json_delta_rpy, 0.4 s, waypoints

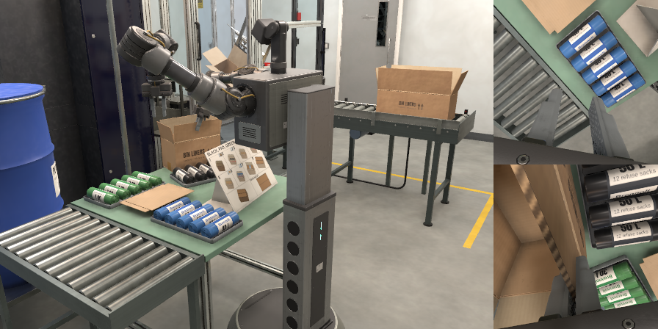R 741 -125 245, 14 32 -94, -97 22 -7, 3. L 361 368 462, 0 0 -100, -70 -71 0, 30. Base. Camera -1087 1349 826, 66 -67 -32, -72 -70 -2

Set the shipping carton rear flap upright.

{"right": {"position": {"x": -0.2, "y": -0.9, "z": -0.2}, "rotation": {"roll": 0.0, "pitch": 0.0, "yaw": -0.4}, "grip": 0.28}, "left": {"position": {"x": -0.5, "y": -0.7, "z": 0.3}}}
